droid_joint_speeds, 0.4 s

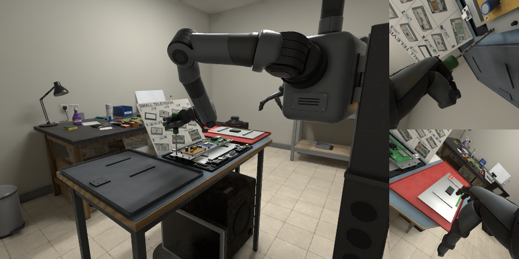R joints 80 120 -103 114 109 -29 -13, 468 -515 184, 0 0 -100, 98 21 0, 96, tips 17 -26 116, 31 121 114, 6 122 115, -20 122 111. L joints 93 49 -125 109 27 -93 49, 607 262 173, 19 96 -20, -94 24 24, 0, tips 23 -35 94, 25 -44 68, 6 -41 67, -13 -38 60. Torso joints 725. Base. Camera -163 804 370, 70 -68 -22, -70 -72 -1

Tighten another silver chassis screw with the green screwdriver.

[-0.01, -0.01, -0.02, 0.00, 0.00, 0.03, 0.00, 0.00, 0.000, 0.000, 0.000, 0.000, 0.000, 0.000, 0.000, 0.000, 0.000, 0.000, 0.000, 0.000, -0.15, 0.30, 0.01, 0.10, -0.76, 0.44, -0.22, 1.00, 0.000, 0.000, 0.000, 0.000, 0.000, 0.000, 0.000, 0.003, -0.008, 0.000, 0.001, -0.003, 0.011, 0.000, 0.000, 0.000]
